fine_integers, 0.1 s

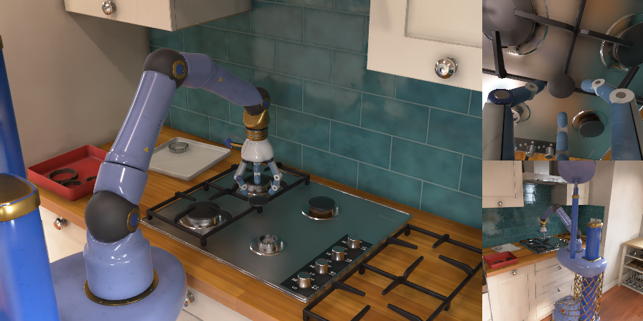R 577 50 80, 0 0 -100, 95 -30 0, 67, tips 0 -41 146, 36 21 146, -36 20 146. Base. Camera -598 -966 882, 67 61 -42, 66 -75 -3
57715,4951,7982,-25309,-18564,-64,6661,0,-4082,14615,3611,2076,14611,-3609,2039,14617,0,0,0

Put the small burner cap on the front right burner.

57654,4887,7157,-25308,-18571,-61,6682,0,-4106,14619,3638,2099,14616,-3644,2050,14622,-2,-12,1
